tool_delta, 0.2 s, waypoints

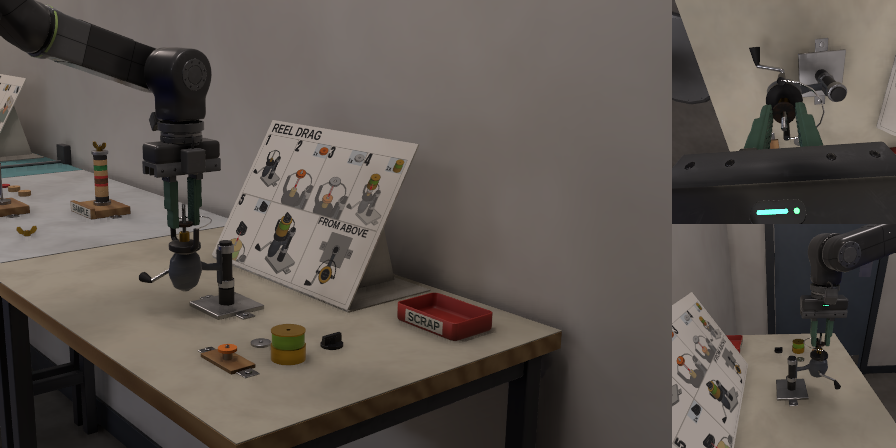R -234 307 1319, 0 100 0, 77 0 63, 26. Camera 469, 0 23 97, 100 -1 0

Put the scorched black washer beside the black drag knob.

R500500490500500500496
